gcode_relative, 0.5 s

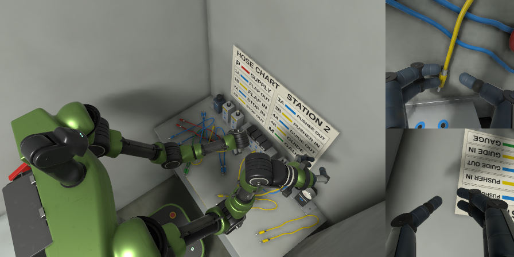R 644 -297 513, 82 0 -57, -15 97 -21, 24, tips 0 -21 145, 12 20 147, -12 20 147. L 650 95 11, 1 0 -100, 24 97 0, 26, tips 0 22 130, 12 -21 130, -12 -21 130. Base. Camera 212 -380 1277, 22 48 -85, 83 -54 -10

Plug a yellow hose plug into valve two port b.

T1 G91 G1 X0.0 Y0.0 Z0.0 A0.0 B0.0 C0.0 S23.8
T2 G91 G1 X2.4 Y-4.3 Z0.2 A0.0 B0.1 C-4.3 S22.8
T2 M100 (thumb) 0.0 -1.1 -0.9
T2 M100 (index) 0.0 0.5 0.2
T2 M100 (middle) 0.0 1.4 -0.1
